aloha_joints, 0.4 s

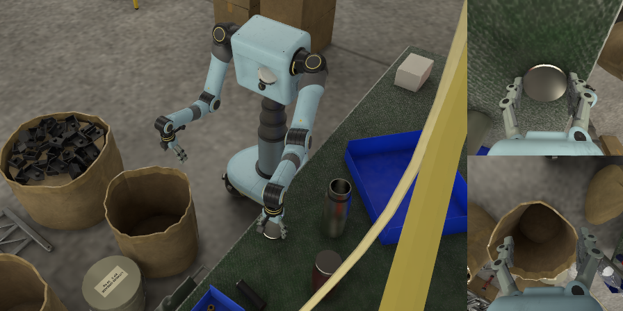R joints 30 0 87 0 -115 0, 499 -241 649, -10 0 -100, 0 100 0, 104. L joints 71 20 39 9 -105 168, 654 450 807, -1 0 -100, 7 -100 0, 78. Torso joints 303. Camera 1435 962 2251, -51 -45 -74, -62 79 -5
[1.233, 0.349, 0.684, 0.152, -1.824, 2.934, 0.75, 0.520, 0.001, 1.516, 0.002, -2.015, 0.001, 1.00, 0.303]

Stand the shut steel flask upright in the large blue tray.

[1.220, 0.359, 0.760, 0.166, -1.879, 2.931, 0.66, 0.520, 0.000, 1.517, 0.002, -2.015, 0.001, 1.00, 0.303]
